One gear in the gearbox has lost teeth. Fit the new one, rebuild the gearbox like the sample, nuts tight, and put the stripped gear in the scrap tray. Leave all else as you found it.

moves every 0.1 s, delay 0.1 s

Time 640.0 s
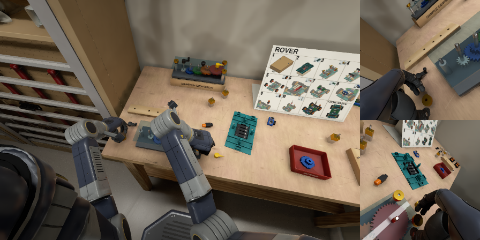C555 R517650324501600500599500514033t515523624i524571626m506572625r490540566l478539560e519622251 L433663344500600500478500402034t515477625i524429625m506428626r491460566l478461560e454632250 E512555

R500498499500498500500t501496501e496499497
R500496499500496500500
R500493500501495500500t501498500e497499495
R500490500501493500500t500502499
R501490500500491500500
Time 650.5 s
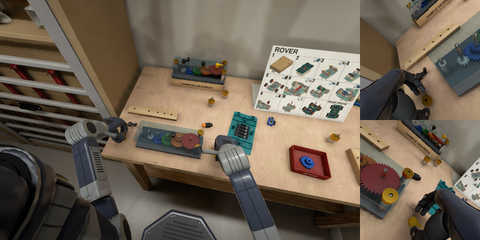C555 R537662323500600500521500598032t515523624i524570625m506571625r490540566l479539559e558632225 L433663344500600500478500402034t515477625i524429625m506428626r490460566l478461560e454632250 E512555

R500505499
R500505499
R500505499
R501506499
R501505499
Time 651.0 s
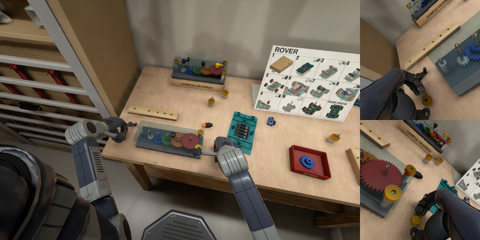C555 R537665323500600500521500598032t515523624i524570625m506571625r490540566l479539559e559632225 L433663344500600500478500402034t515477625i524429625m506428626r490460566l478461560e454632250 E512555

R501504499
R501503499
R500502499
hold
hold
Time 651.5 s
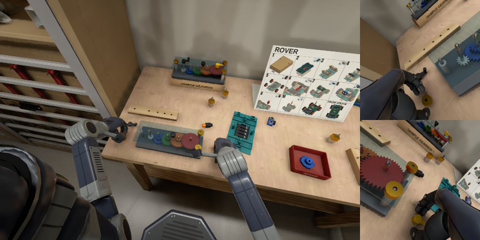C555 R537667323500600500521500598032t515523624i524570625m506571625r490540566l479539559e559631224 L433663344500600500478500402034t515477625i524429625m506428626r490460566l478461560e454632250 E512555

hold
Rt500507500i500493500m500492500
Rt500502500i500500501m501500500
Rt501508498i499497499m500497499r500501499l500500499
Rt500503500i500495500m500496500r500501501l500499500
Ri500495500m500496501l500500501
Rm500497500l500500501
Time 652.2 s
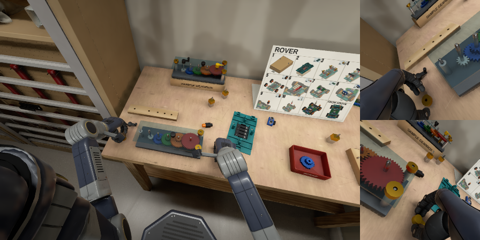C555 R537667323500600500521500598019t515530623i524564625m506565625r490540566l479539559e559631224 L433663344500600500478500402034t515477625i524429625m506428626r490460566l478461560e454632250 E512555

Rt500502501i500496500m500496500
Rt500503500m500496500
Rt500501500i500499500m500499500
Rt501509497i499496498m500497498r500500498l500500498
Rt501517494i499492497m500494496r500500497l501500497
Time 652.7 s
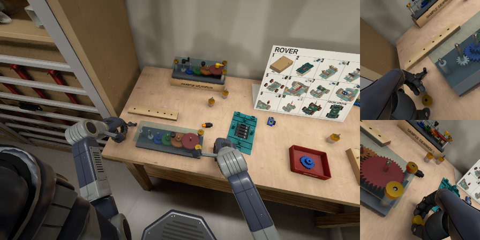C555 R537667323500600500521500598016t515531625i524561626m506561625r490541566l478539560e559631224 L433663344500600500478500402034t515477625i524429625m506428626r490460566l478461560e454632250 E512555

Rt502520492i498490496m499492496
Rt502518494r500500497l501501497
Rt502518494i498490497m499491497r500500497
Rl500500498
Rt501511496i499493498m501495498r499500497l500500498
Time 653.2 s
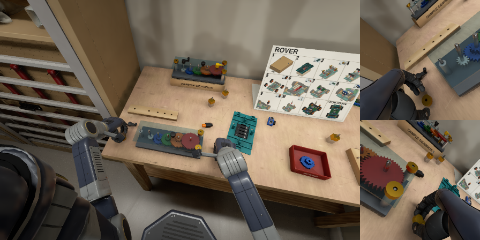C555 R537667323500600500521500598011t515534623i523560625m505560624r491541562l479540556e559631224 L433663344500600500478500402034t515477625i524429625m506428626r490460566l478461560e454632250 E512555

Rl500500498
Rr500500497l500501498
Rr500501497l500501498
hold
hold
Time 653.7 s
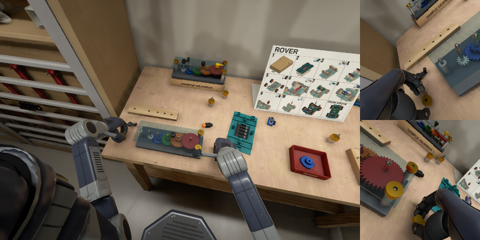C555 R537667323500600500521500598012t515533623i523560625m507561624r490541558l478541552e559631224 L433663344500600500478500402034t515477625i524429625m506428626r490460566l478461560e454632250 E512555

R500497499m499495498r500501499l500501499
R500494499
R500492500
R499491500
R499489499
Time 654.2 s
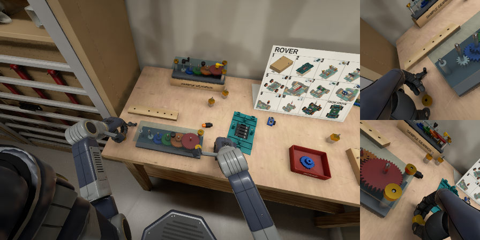C555 R537664323500600500521500598012t515533623i523560625m506561624r490542556l478542551e558632225 L433663344500600500478500402034t515477625i524429625m506428626r490460566l478461560e454632250 E512555

R499486499
R498481500
R497475501500499500500
R496472502
R494472502500499499500
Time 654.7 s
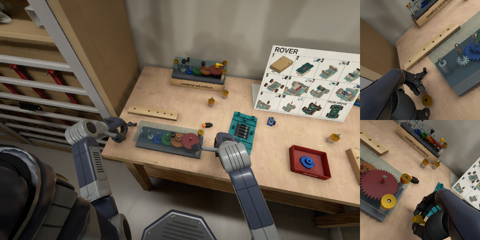C555 R536654323500600500520500598012t515533623i523560625m506561624r490542556l478542551e553632229 L433663344500600500478500402034t515477625i524429625m506428626r490460566l478461560e454632250 E512555

R487476505500499499500
R480482508500498500500
R475486510e474498518
R471488510500498500500
R471490510
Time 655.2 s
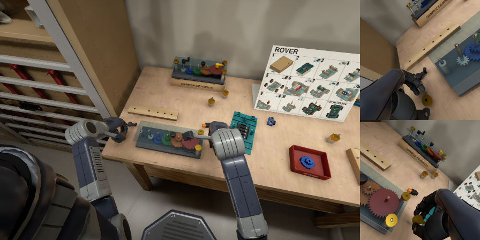C555 R525643328500600500518500598012t515533623i523560625m506561624r490542556l478542551e541631239 L433663344500600500478500402034t515477625i524429625m506428626r490460566l478461560e454632250 E512555

R475492510500499500500
R479497507
R482501506
R484503505
R485503505
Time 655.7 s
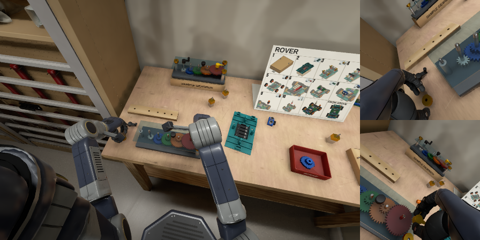C555 R513641333501600500516500599012t515533623i523560625m506561624r490542556l478542551e534629244 L433663344500600500478500402034t515477625i524429625m506428626r490460566l478461560e454632250 E512555

R490504503
R496505501
R500505499
R501505498
R501504498
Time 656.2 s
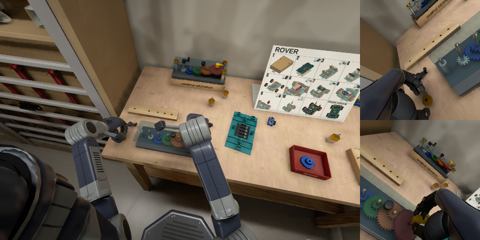C555 R509644334501600500516500599012t515533623i523560625m506561624r490542556l478542551e533629244 L433663344500600500478500402034t515477625i524429625m506428626r490460566l478461560e454632250 E512555

R501502499
hold
hold
R500501499
R500502498t500511497r500501499
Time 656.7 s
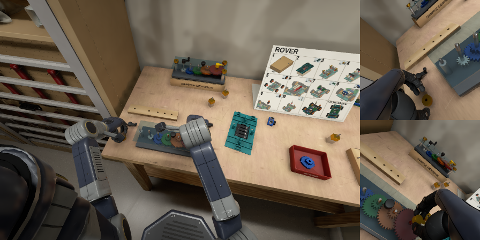C555 R509645334500600500516500599012t515533623i523560625m506561624r490542556l478542551e534629244 L433663344500600500478500402034t515477625i524429625m506428626r490460566l478461560e454632250 E512555

hold
R501501498
R501501499
R500502499
R500502499
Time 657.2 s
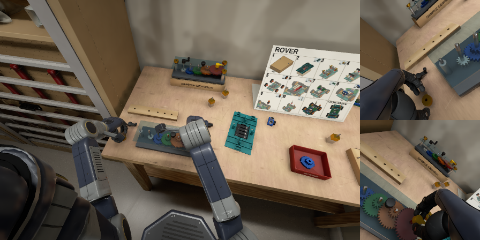C555 R509646334500600500516500599012t514533624i523559625m506561624r490543556l478542551e534629244 L433663344500600500478500402034t515477625i524429625m506428626r490460566l478461560e454632250 E512555

R501502498
R500502498
hold
R500501499
hold
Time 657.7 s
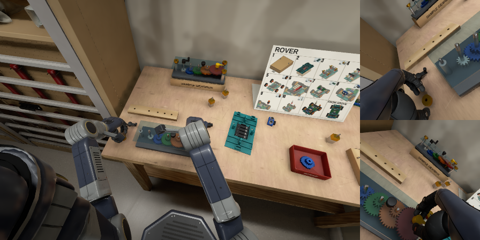C555 R509647334500600500516500599012t514533624i523559625m506561624r490543556l478542551e535630243 L433663344500600500478500402034t515477625i524429625m506428626r490460566l478461560e454632250 E512555

hold
R501499499t502512497i499493498
hold
R501500499
R500501499
R500502499
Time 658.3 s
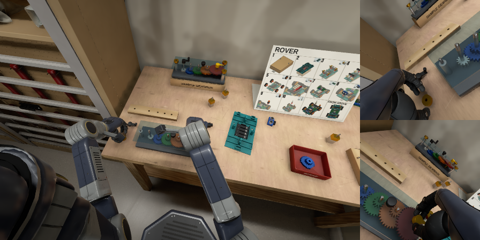C555 R509648334500600500516500599012t514533624i524559625m506561624r490543556l478542551e535630243 L433663344500600500478500402034t515477625i524429625m506428626r490460566l478461560e454632250 E512555

R501502499
hold
hold
hold
Rt503519493i498490496m500492497
Rt503521492i498489495m500491496
